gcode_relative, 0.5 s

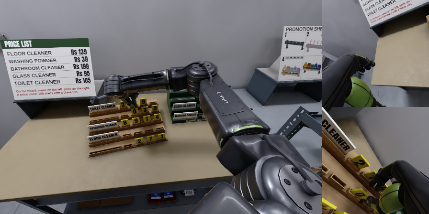R 598 -239 143, -7 -34 -94, 93 -36 5, 17, tips 15 31 125, 24 63 126, 6 63 126, -10 40 66, -22 39 59. L 450 277 335, 0 0 -100, -100 0 0, 96, tips 15 12 123, 21 -106 124, 4 -106 125, -13 -107 122, -28 -104 102. Base. Head -36 40. Camera 92 -49 568, 62 -45 -64, -59 -81 0

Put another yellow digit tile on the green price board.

T1 G91 G1 X0.7 Y-0.6 Z-26.9 A0.0 B0.0 C0.0 S17.1
